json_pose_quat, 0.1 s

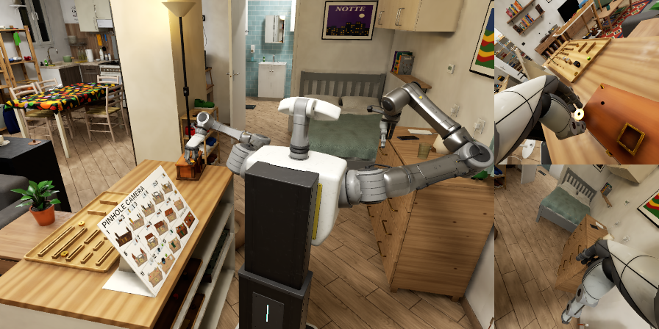R 546 -239 327, 0 0 -100, 100 0 0, 104, tips 9 -10 133, 25 112 135, 7 113 135, -11 113 131. L 356 669 121, 0 0 -100, 100 -7 0, 27, tips 15 -29 134, 26 -72 136, 6 -73 135, -11 -43 71. Base. Camera -877 -262 808, 81 40 -42, 44 -90 0
{"right": {"position": [0.546, -0.239, 0.327], "rotation": [0.001, -0.707, -0.707, 0.001], "gripper": 0.104, "thumb": [0.009, -0.010, 0.133], "index": [0.025, 0.112, 0.135], "middle": [0.007, 0.113, 0.135], "ring": [-0.011, 0.113, 0.131]}, "left": {"position": [0.356, 0.669, 0.121], "rotation": [0.001, 0.733, 0.680, 0.000], "gripper": 0.027, "thumb": [0.015, -0.029, 0.134], "index": [0.026, -0.072, 0.136], "middle": [0.006, -0.073, 0.135], "ring": [-0.011, -0.043, 0.071]}, "base": [0.000, 0.000, 0.000]}

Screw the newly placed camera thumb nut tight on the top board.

{"right": {"position": [0.546, -0.238, 0.327]}, "left": {"position": [0.356, 0.670, 0.120], "rotation": [0.001, 0.739, 0.674, 0.000], "gripper": 0.017, "thumb": [0.016, -0.035, 0.134], "index": [0.026, -0.066, 0.136], "middle": [0.006, -0.066, 0.135]}}
